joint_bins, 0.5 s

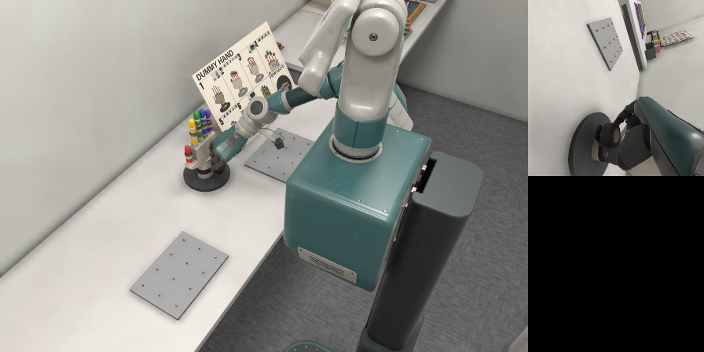R joints 47 67 -80 88 127 -26 -115, 532 -285 841, 52 -3 -85, 8 100 2, 24, tips 15 18 124, 15 71 125, 7 45 63, -10 43 56, -22 42 51. Torso joints 775. Base. Camera -84 516 1809, 35 -61 -71, -87 -50 0

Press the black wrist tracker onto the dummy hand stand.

126 126 128 127 128 130 126 26 128 128 128 128 128 128 128 128 128 128 128 128 128 128 128 128 128 128 128
